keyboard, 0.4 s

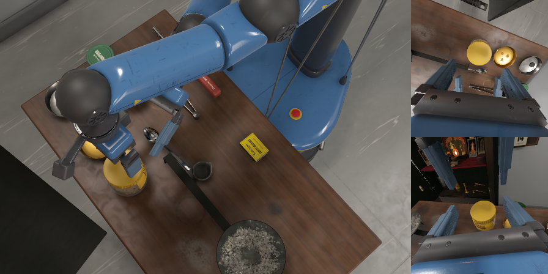R -129 830 308, -52 34 -78, -83 0 55, 94. L -158 793 267, 0 100 0, -74 0 67, 94. Camera 985, 1 94 35, 100 -1 0

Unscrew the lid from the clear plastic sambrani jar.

R> f35 L> f36 w1
